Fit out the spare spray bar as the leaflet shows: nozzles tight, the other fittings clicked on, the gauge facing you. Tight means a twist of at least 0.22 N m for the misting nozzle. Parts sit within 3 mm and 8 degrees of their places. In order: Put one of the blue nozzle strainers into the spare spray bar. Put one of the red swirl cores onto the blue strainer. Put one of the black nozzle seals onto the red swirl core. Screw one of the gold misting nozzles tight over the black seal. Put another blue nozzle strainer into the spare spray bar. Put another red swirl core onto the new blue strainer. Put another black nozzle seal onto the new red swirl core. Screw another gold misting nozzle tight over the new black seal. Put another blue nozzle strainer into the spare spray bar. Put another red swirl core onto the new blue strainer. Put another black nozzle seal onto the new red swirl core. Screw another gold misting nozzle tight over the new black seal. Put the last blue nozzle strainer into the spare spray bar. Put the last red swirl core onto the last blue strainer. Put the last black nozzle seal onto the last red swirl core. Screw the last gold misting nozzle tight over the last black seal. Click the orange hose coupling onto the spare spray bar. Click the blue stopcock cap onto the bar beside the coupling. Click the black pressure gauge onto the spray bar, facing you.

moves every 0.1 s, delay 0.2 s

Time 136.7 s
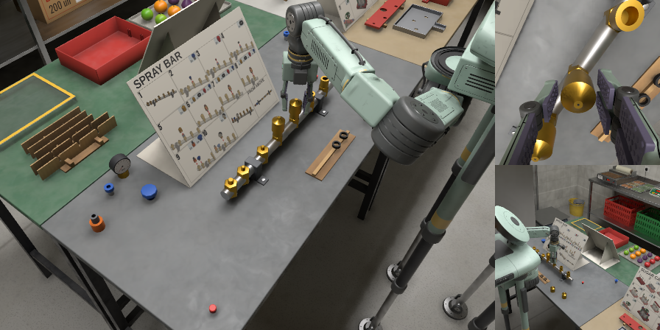C548 R526681466500600500600500496043e564627385

hold
hold
hold
hold
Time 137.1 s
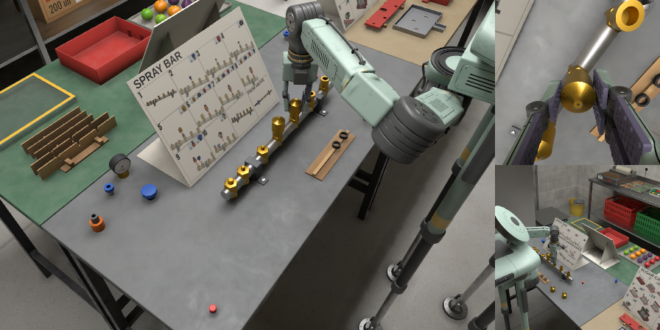C548 R526681466500600500600500496033e564627385

hold
hold
R500501500
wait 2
R500501500500523500500
R500501500500546500500
R501501500500556500500
R501501500500556500500e489522500
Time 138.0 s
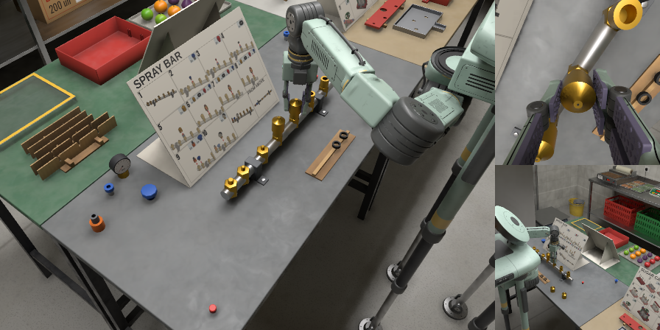C548 R526681466500600500596500474033e561633384

R501501500500556500500e496508500
R501501500500556500500e497504502
R501501500500556500500e499501501
R501501500499557499500e501498499
